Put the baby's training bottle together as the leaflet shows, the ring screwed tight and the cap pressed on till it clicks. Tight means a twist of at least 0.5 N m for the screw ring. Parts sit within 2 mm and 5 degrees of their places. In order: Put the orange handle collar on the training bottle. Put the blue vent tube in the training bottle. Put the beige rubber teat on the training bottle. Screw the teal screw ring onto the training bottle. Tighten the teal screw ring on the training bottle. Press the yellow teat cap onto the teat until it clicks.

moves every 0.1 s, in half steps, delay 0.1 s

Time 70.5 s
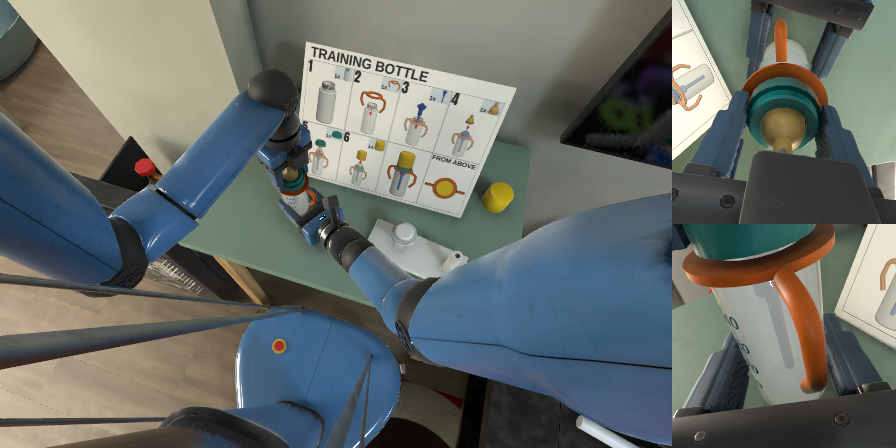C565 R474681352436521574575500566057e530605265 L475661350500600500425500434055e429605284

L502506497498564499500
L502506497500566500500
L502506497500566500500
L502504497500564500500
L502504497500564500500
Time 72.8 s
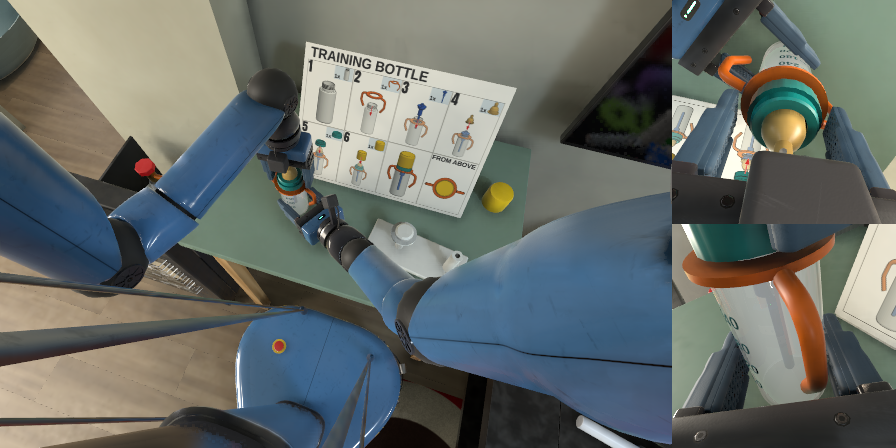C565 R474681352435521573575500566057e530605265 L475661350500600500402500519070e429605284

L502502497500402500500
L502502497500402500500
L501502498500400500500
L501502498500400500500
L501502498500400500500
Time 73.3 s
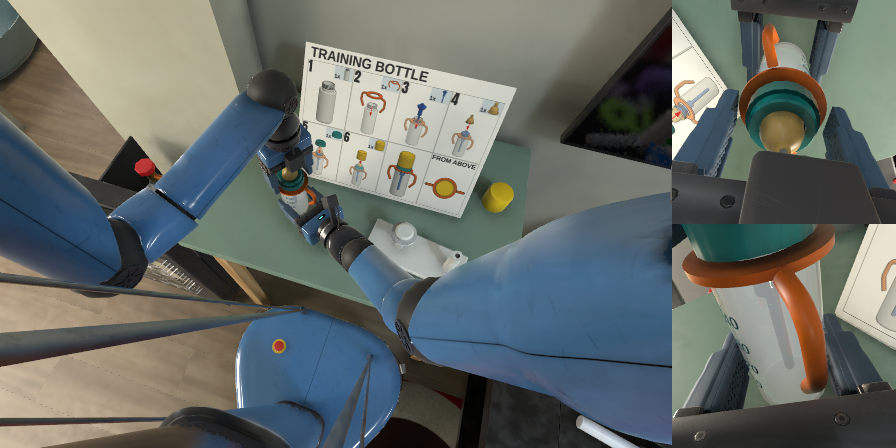C565 R474681352435521573575500566057e530605265 L475661350500600500426500433070e429605284

L502500497499402502500
L502500497499402502500
L502502497500400500500
L502502497500400500500
L501500498500400500500
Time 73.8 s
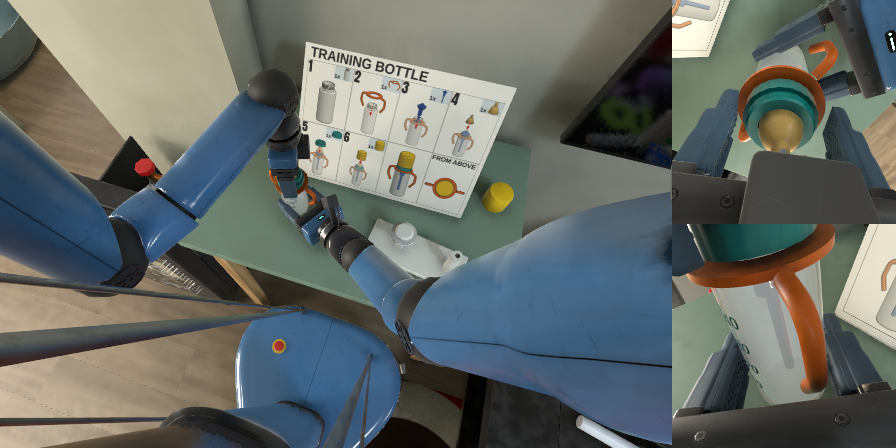C565 R474681352435521573575500566057e530605265 L475661349500600500513500401070e429605284

L501500498500400500500
L502502497500400500500
L502502497500400500500
L502502497500400500500
L503502499500402500500
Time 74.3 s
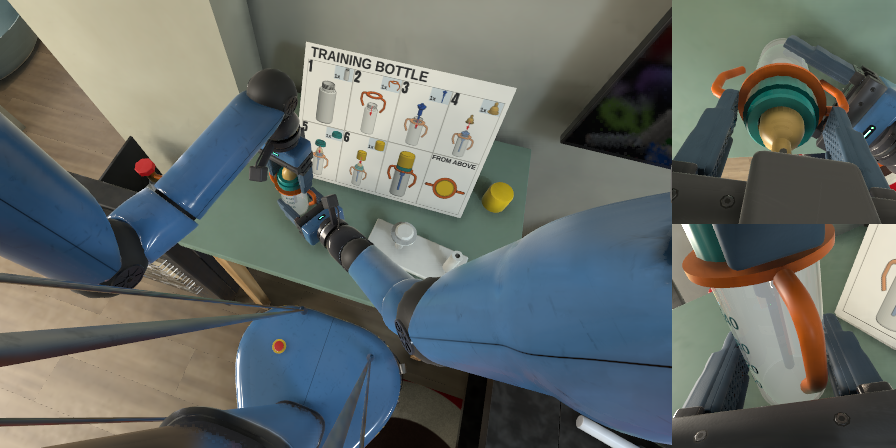C565 R474681352435521573575500566057e530605265 L476661349500600499589499454070e429605284

L503502499500402500500
L501500498500400500500
L501500498500400500500
L501500498500400500500
L502502497500402500500
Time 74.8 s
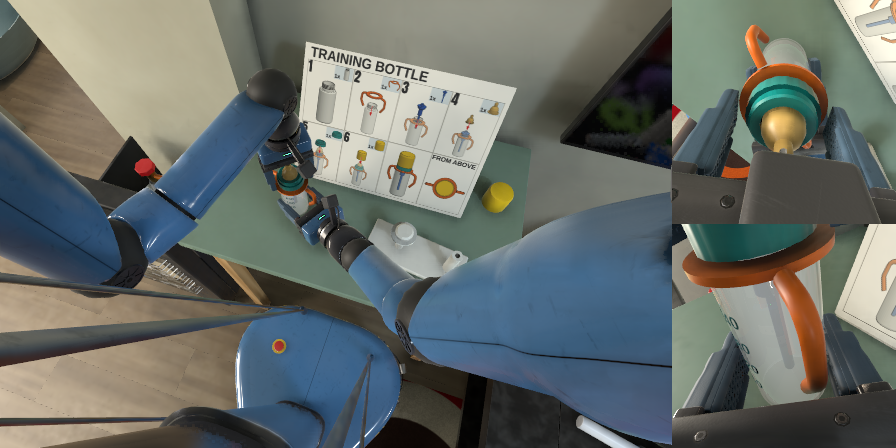C565 R474681352435521573575500566057e530605265 L476661350501600500588500547070e429605284

L502502497500400500500
L502502497500400500500
L501500498500402500500
L501500498500400500500
L501500498500400500500
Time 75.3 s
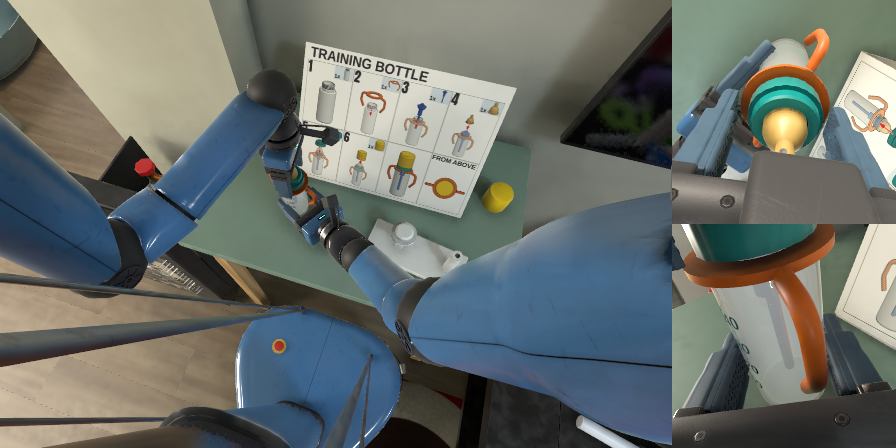C565 R474681352435521573575500566057e530605265 L476661350501600500512500599070e429605284

L502502497499404502500
L502502497499422502500
L503502499502444501500
L503502499502470501500
L502502497500492500500
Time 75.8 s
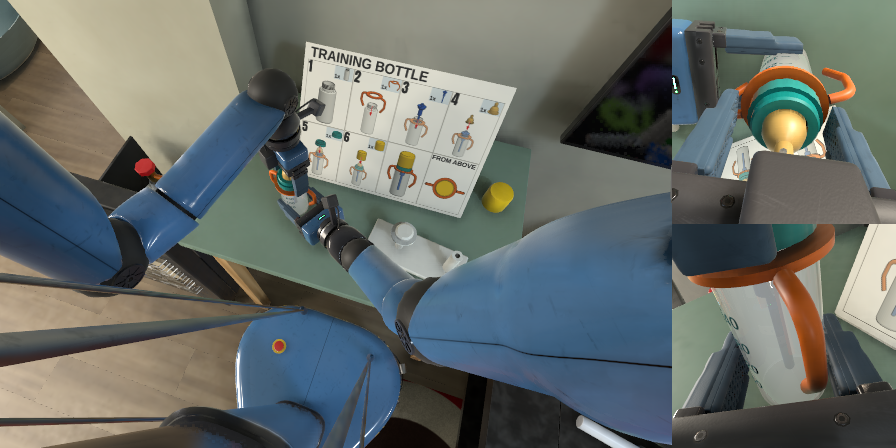C565 R474681352435521573575500566057e530605265 L476661350500600500437500578070e429605284

hold
hold
L501500498500500500492
L500500500500500500474
hold
hold
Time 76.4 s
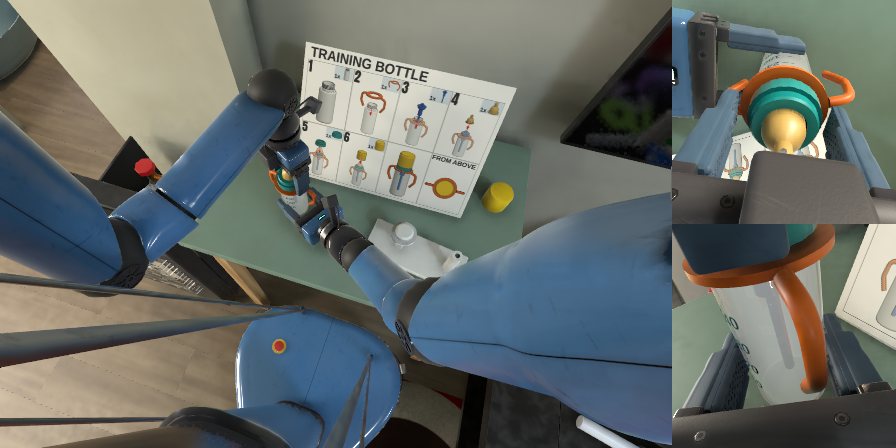C565 R474681352435521573575500566057e530605265 L475661350500600500434500575070e430605284

hold
hold
hold
L502502497500502500500
L502502497500514500500
L502502497500528500500
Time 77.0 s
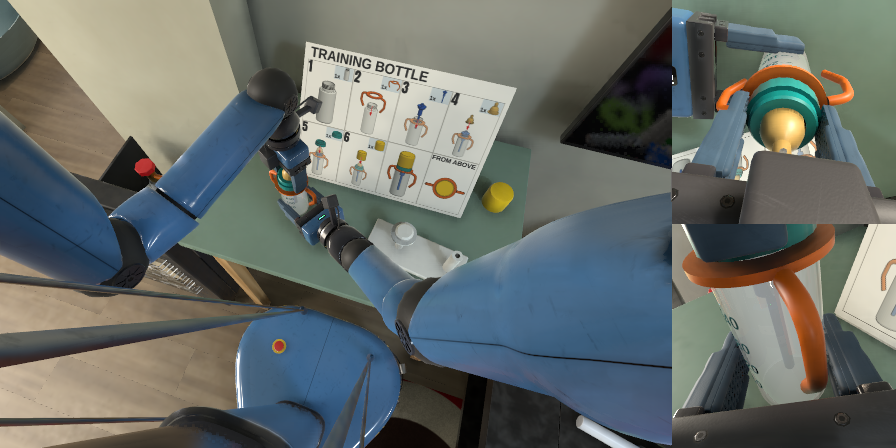C565 R474681352436521573575500566057e530605265 L475661350500600500436500577055e430605284

L501502498500544500500
L501502498500558500500
L504502498500562500500
L504502498500562500500
L503502499500564500500
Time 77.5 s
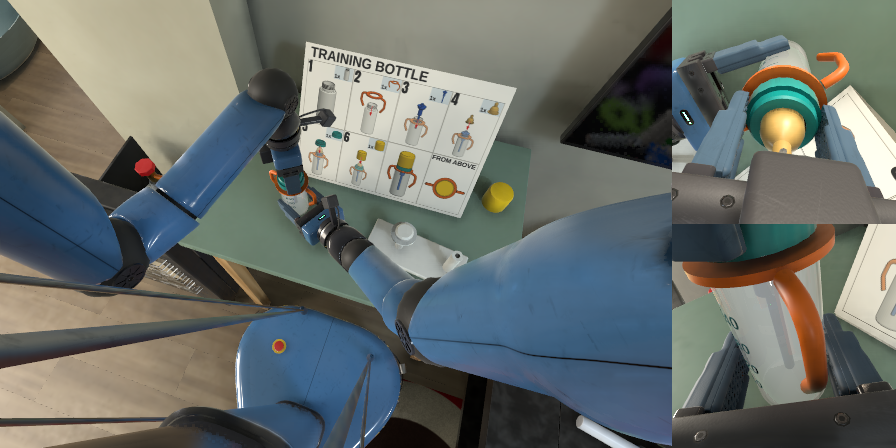C565 R474681352436521574575500566057e530605265 L476661350500600500480500598055e430605284

L501502498501564498500
L501502498501562498500
L501502498500560500500
L501502498500550500500
L501502498500534500500
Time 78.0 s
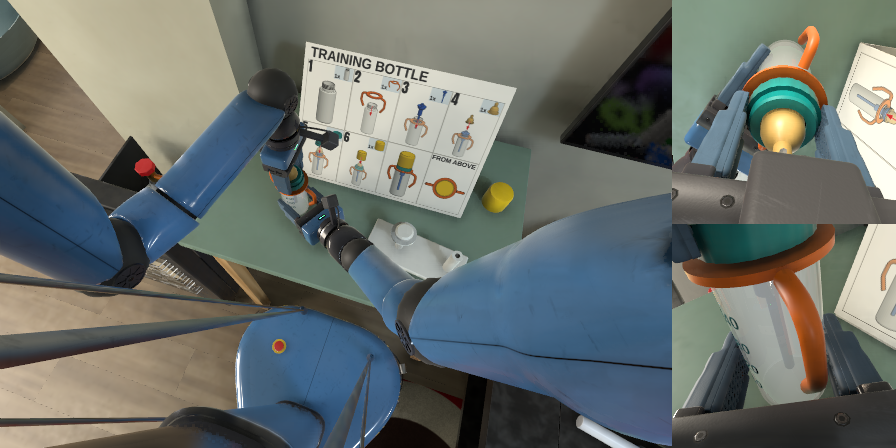C565 R474681352436521573575500566057e530605265 L476661350500600500538500593055e430605284

L501502498500518500500
hold
hold
L501502498500510500500
L501504498500522500500
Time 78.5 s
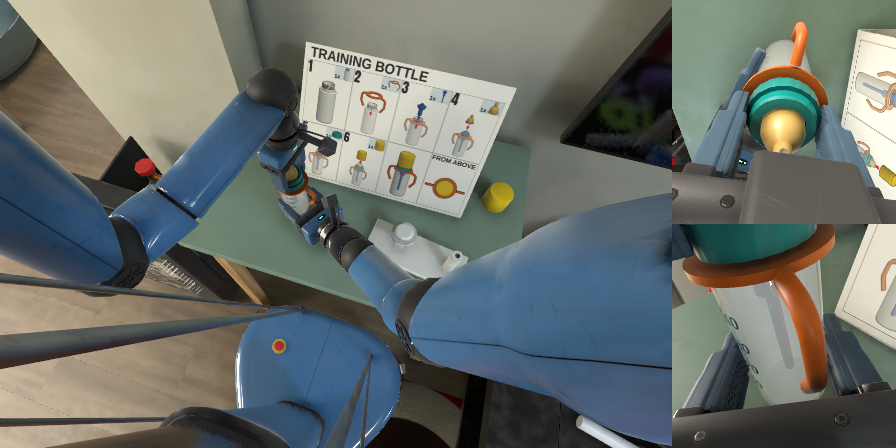C565 R474681352436521573575500566057e530605265 L476661350500600500549500587055e430605284

L501504498502532501500
L501504498502538501500
L501504498500534500500
L501502498500526500500
L501502498500514500500
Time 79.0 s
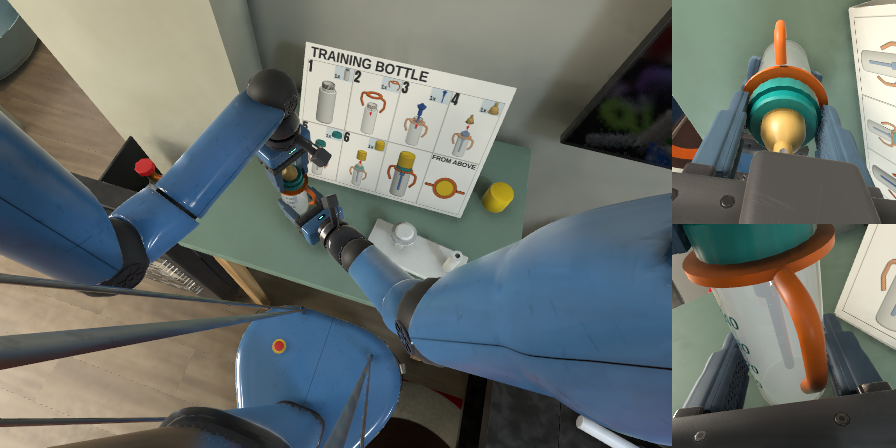C565 R474681352436521573575500566057e530605265 L476661350500600500573500569055e430605284

hold
hold
L501502498500510500500
L501502498500522500500
L501502498500532500500
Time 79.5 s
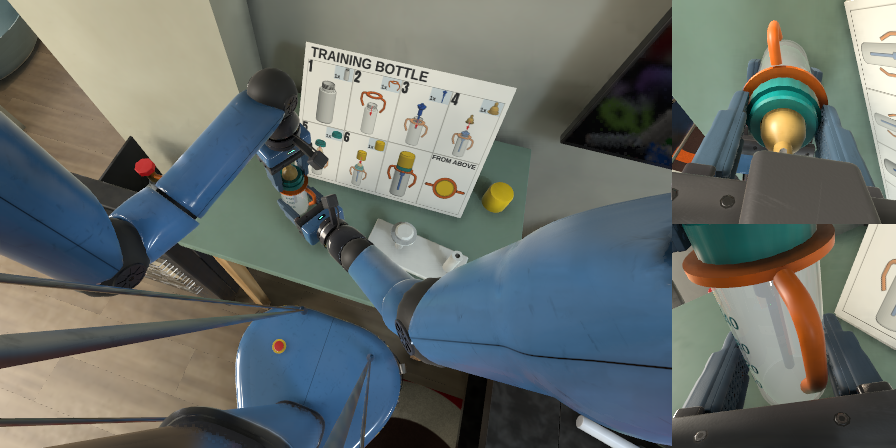C565 R474681352436521573575500566057e530605265 L476661350500600499579500561055e430605284

L501504498503538499500
L501504498503534499500
L501504498500526500500
L503504499500514500500
hold
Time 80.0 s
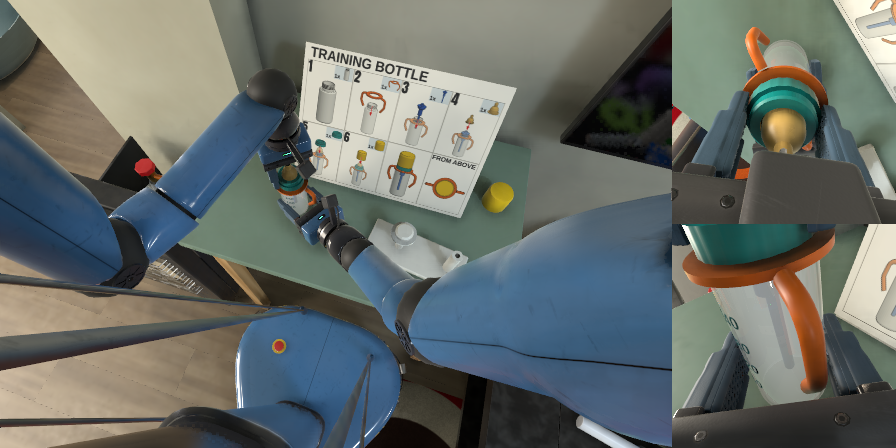C565 R474681352436521573575500566057e530605265 L476661350500600500593500536055e430605284

hold
L501504498501510498500
L502504497501520498500
L502504497500532500500
L502504497500540500500
